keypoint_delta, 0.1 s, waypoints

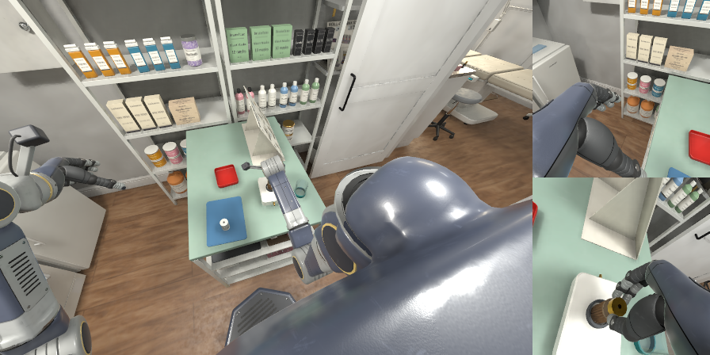R 24 649 502, 1 100 -1, 13 1 99, 20, tips 16 29 124, 24 64 125, 6 64 125, -10 42 56, -22 42 51. L -403 348 281, 29 81 51, 84 4 -54, 96, tips 15 12 123, 21 -106 124, 4 -106 125, -13 -107 122, -28 -104 102. Base. Head -36 52. Camera 760, 0 79 62, 100 0 0

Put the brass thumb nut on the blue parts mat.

R501500501507499515490499487t500517495i499494499m500494498r500501499l500500500 L500500500 B500500500 E500495
